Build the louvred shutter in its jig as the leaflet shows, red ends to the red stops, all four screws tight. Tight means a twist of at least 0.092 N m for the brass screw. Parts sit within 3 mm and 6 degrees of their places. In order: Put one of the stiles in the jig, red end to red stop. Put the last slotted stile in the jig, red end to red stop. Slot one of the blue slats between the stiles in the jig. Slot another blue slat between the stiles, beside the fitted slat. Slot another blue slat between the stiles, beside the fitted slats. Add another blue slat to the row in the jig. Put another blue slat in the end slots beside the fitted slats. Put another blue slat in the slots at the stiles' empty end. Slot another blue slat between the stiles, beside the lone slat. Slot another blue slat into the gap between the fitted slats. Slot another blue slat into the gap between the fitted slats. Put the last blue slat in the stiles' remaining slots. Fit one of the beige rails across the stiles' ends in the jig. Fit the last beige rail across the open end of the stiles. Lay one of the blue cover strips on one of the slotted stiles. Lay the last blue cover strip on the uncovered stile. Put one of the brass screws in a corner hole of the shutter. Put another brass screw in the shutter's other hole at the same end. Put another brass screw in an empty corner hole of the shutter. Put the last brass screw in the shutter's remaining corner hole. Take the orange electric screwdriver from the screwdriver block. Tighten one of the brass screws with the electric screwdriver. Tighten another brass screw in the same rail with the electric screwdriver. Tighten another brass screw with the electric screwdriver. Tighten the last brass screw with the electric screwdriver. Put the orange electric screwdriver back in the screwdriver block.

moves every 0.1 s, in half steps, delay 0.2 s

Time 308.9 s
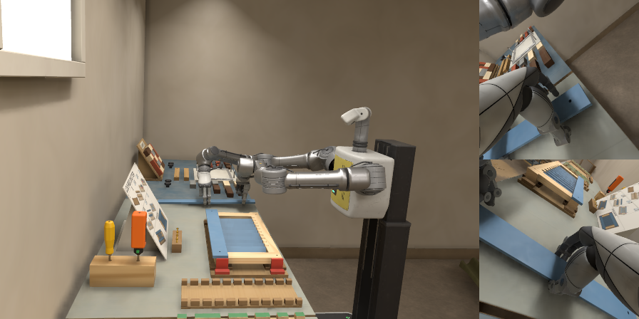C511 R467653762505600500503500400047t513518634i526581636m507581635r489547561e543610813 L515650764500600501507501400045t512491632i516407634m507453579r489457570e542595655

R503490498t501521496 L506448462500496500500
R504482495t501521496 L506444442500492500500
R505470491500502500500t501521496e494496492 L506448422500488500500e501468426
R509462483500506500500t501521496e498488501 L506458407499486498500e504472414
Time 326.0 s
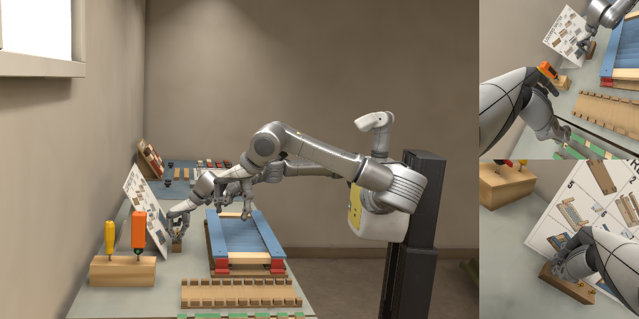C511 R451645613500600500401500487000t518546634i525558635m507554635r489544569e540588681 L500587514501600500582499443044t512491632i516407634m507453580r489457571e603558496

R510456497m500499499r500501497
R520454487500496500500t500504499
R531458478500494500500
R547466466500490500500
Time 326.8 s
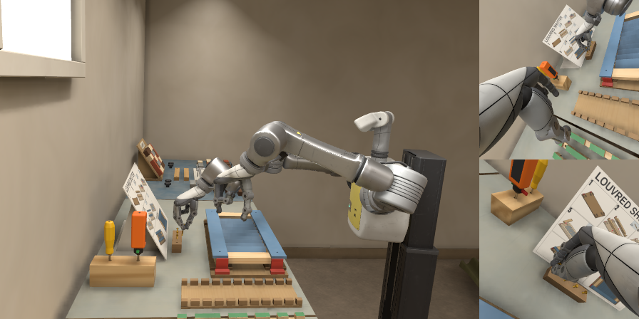C511 R462631604499600500402499479000t518547634i526557635m507553634r489545564e540578683 L500587514501600500582499443044t512491632i516407634m507453580r489457571e603558496

R587488433500480497500
R586490434499480498500
R581488438500480500500
R571494445499484498500
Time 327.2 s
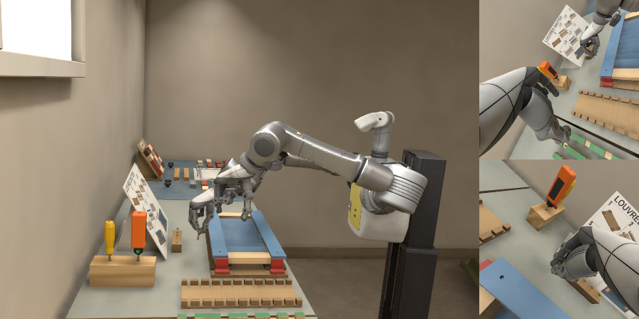C511 R476629592499600501405500468000t518547634i526557635m507553634r489545564e541575682 L500587514501600500582499443044t512491632i516407634m507453580r489457571e603559496

R559498455499486498500
R540506469499490498500
R525510480500494500500
R514514492e503506488
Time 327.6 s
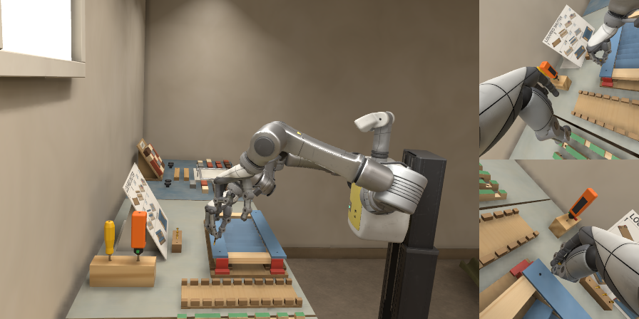C511 R490628580499600500410500457000t518547634i526557635m507553634r489545564e542575678 L500587514501600500582499443044t512491632i516407634m507453580r489457571e603559497

R506512498
R502508503
hold
R501498504
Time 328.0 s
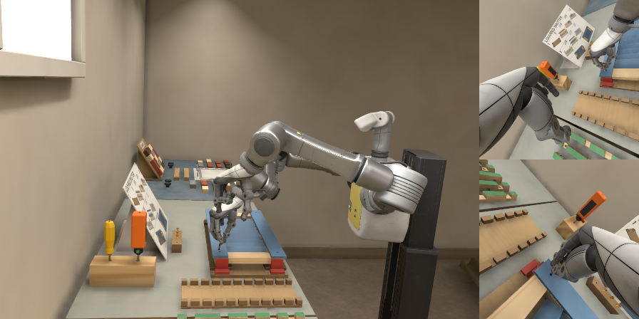C511 R493631577499600500411500454000t518547634i526557635m507553634r489545564e542576676 L500587514501600500582499443044t512491632i516407634m507453580r489457571e603558496

hold
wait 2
R504494505
R505490509
R500488523500502500500
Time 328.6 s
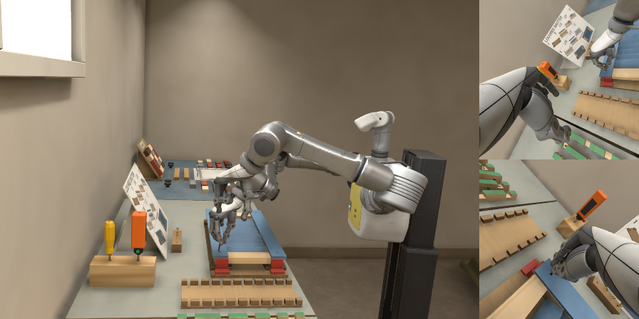C511 R493631577500600500411500455000t518547634i526557635m507553634r489545564e542576676 L500587514501600500582499443044t512491632i516407634m507453580r489457571e603558496

R495488542500504500500
R490488563500506500500
R488488580500508500500e490488566
R488490595500510500500
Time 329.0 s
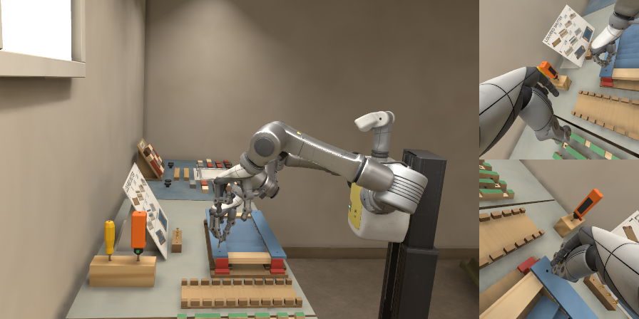C511 R492629583499600500410500456000t518547634i526557635m507553634r489545564e541575683 L500587514501600500582499443044t512491632i516407634m507453580r489457571e603558496

R488490605499512498500
R488490613500512497500
R490490614502510499500e501494590
R486492617502508499500e507490591
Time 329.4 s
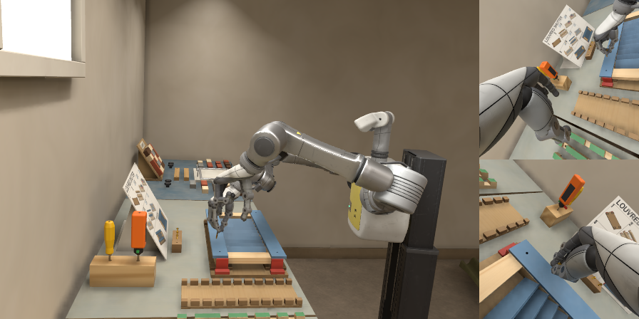C511 R490628600499600500408499462000t518547634i526557635m507553634r489545564e539573697 L500587514501600500582499443044t512491632i516407634m507453580r489457571e603558497

R485496618502508499500
R482494617
R484492616500504500500
R485494618e526496589
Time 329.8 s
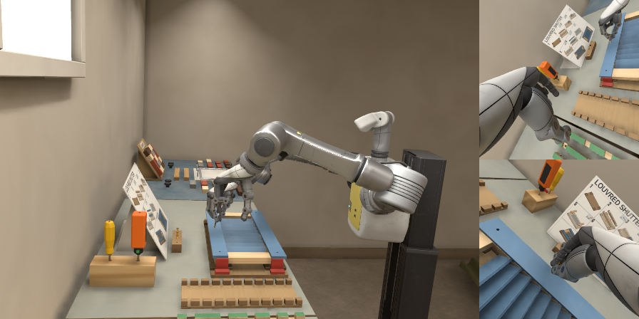C511 R486627626499600500405499468000t518547634i526557635m507553634r489545564e541572722 L500587514501600500582499443044t512491632i516407634m507453580r489457571e603558496

R486496617502502499500
R486494617502502499500
R485494615499504498500
R487498614
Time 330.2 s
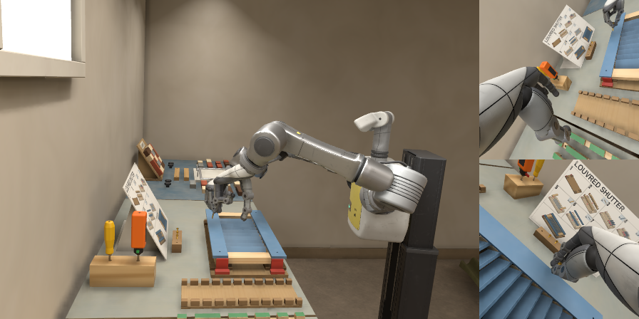C511 R483626649499600500405499470000t518547634i526557635m507553634r489545564e548571741 L500587514501600500582499443044t512491632i516407634m507453580r489457571e603558496

R489502610502502499500e538498566
R488502605502504499500e538496559
R485500602e536494550
R488508603500508500500
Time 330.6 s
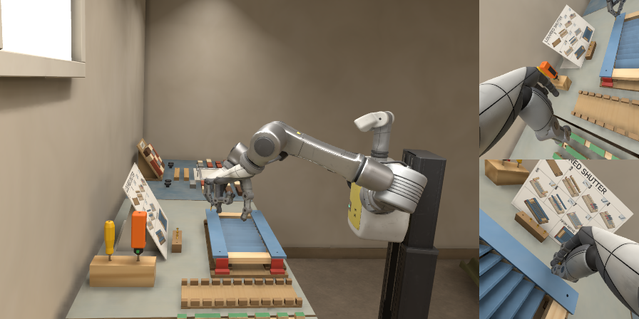C511 R480626672500600500404500472000t518547634i526557635m507553634r489545564e556571756 L500587514501600500582499443044t512491632i516407634m507453580r489457571e603558496

R493522599500512500500
R496534586500516500500
R498542567500516500500
R500548543501514502500
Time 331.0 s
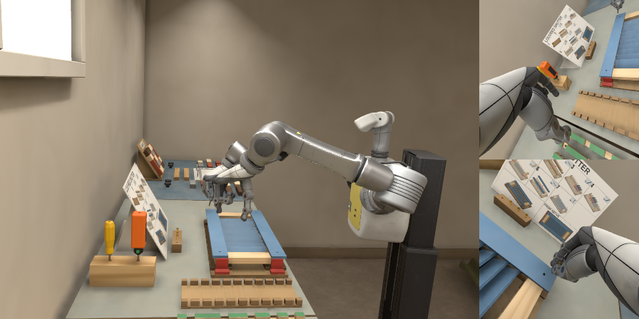C511 R478628690500600500403500477000t518547634i526557635m507553634r489545564e562572764 L500587514501600500582499443044t512491632i516407634m507453580r489457571e603558496

R504550528503510500500
R503540513500506500500
R502528506
R502518503
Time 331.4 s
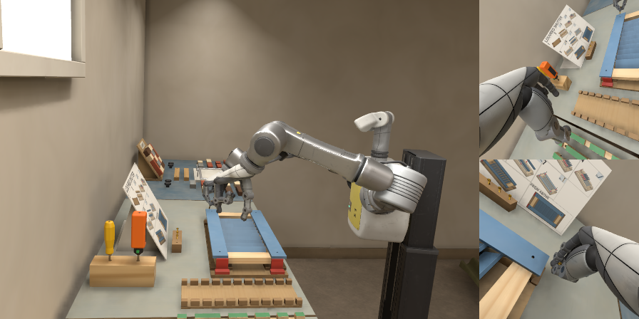C511 R477639701500600500401500487000t518547634i526557635m507553634r489545564e565579768 L500587514501600500582499443044t512491632i516407634m507453580r489457571e603558496

R502510503
R502504503
hold
hold
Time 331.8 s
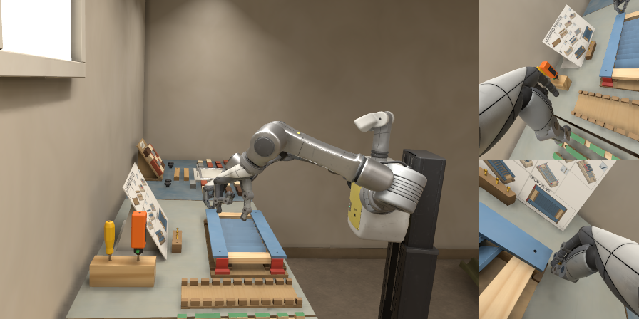C511 R477642701500600500401500488000t518547634i526557635m507553634r489545564e565581768 L500587514501600500582499443044t512491632i516407634m507453580r489457571e603558496

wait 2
R502498499
R502500496
R502500496
R505500496e496494495
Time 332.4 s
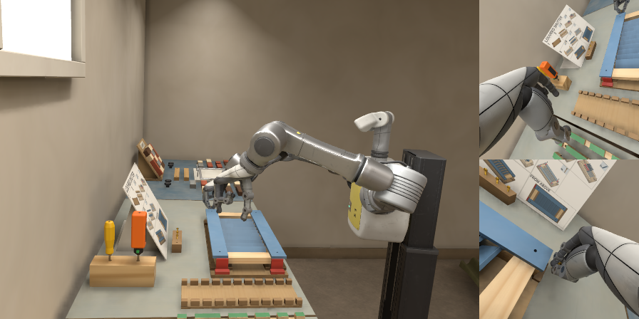C511 R477643701500600500401500488000t518547634i526557635m507553634r489545564e565581768 L500587514501600500582499443044t512491632i516407634m507453580r489457571e603558496

R505498496
R505498494501500502500
R506498495
R505500496
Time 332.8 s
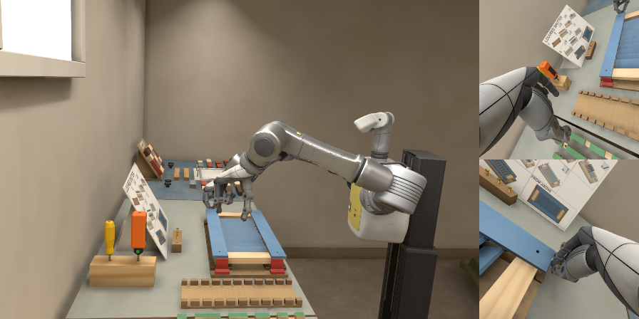C511 R477643699500600500401500488000t518547634i526557635m507553634r489545564e565580768 L500587514501600500582499443044t512491632i516407634m507453580r489457571e603559497

R504500499t500502499i499499500
Rt500502499
R503500500r500500501
hold
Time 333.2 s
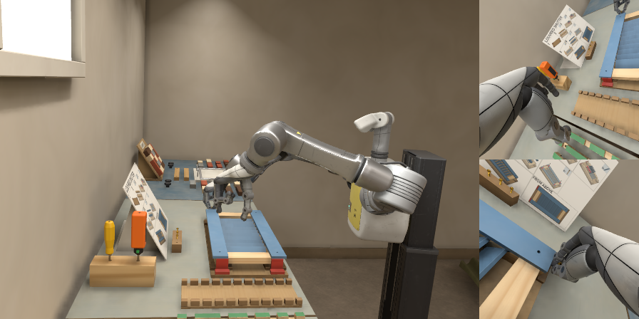C511 R478643699499600500401499488000t518546634i526558635m507553634r489545564e564580767 L500587514501600500582499443044t512491632i516407634m507453580r489457571e603559497

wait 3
R501496502
R500496500
R502494499
hold
